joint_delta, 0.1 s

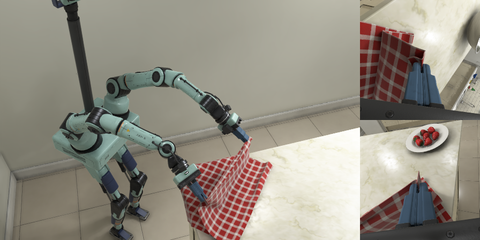R joints -3 40 1 64 -79 28 -102, 698 -267 1077, 82 -27 -50, -39 -91 -15, 2. L joints -11 53 12 44 -60 44 -48, 710 111 1061, 75 10 -66, 65 9 75, 2. Torso joints 328. Camera 1092 -1016 2235, -40 63 -67, 86 50 -4

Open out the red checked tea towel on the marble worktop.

R499500499498500503501498 L500501499498499503500498
